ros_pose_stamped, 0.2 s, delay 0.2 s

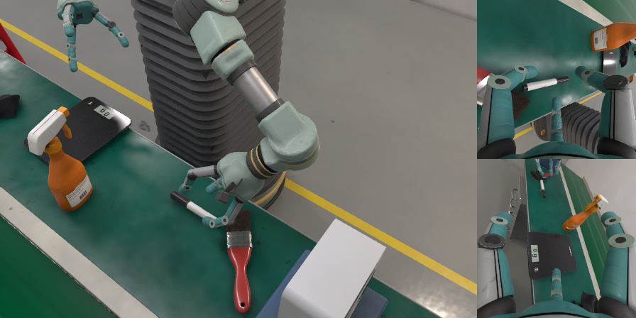R 431 -21 189, 45 79 -42, 89 -45 12, 142, tips 0 -82 147, 71 41 147, -71 41 147. L 553 420 85, 40 -57 -71, 41 -59 70, 68, tips 0 42 147, 37 -21 147, -36 -21 147. Camera 909 780 774, -53 -40 -75, -60 80 0
right_pose: {position: {x: 0.4311, y: -0.0206, z: 0.1889}, orientation: {x: -0.700, y: -0.468, z: -0.483, w: 0.238}}
right_gripper: {position: 0.1421}
right_thumb: {thumb_x: 0.0000, thumb_y: -0.0818, thumb_z: 0.1467}
right_index: {index_x: 0.0707, index_y: 0.0408, index_z: 0.1467}
right_middle: {middle_x: -0.0707, middle_y: 0.0408, middle_z: 0.1467}
left_pose: {position: {x: 0.5532, y: 0.4198, z: 0.0845}, orientation: {x: 0.884, y: 0.276, z: 0.113, w: 0.360}}
left_gripper: {position: 0.0684}
left_thumb: {thumb_x: 0.0000, thumb_y: 0.0422, thumb_z: 0.1469}
left_index: {index_x: 0.0366, index_y: -0.0213, index_z: 0.1466}
left_middle: {middle_x: -0.0364, middle_y: -0.0212, middle_z: 0.1466}

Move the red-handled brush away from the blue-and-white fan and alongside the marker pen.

right_pose: {position: {x: 0.4310, y: -0.0206, z: 0.1890}, orientation: {x: -0.700, y: -0.468, z: -0.484, w: 0.238}}
left_pose: {position: {x: 0.5607, y: 0.4502, z: 0.0915}, orientation: {x: 0.821, y: 0.428, z: 0.179, w: 0.333}}
left_thumb: {thumb_x: 0.0000, thumb_y: 0.0423, thumb_z: 0.1469}
left_index: {index_x: 0.0362, index_y: -0.0209, index_z: 0.1468}
left_middle: {middle_x: -0.0362, middle_y: -0.0214, middle_z: 0.1469}
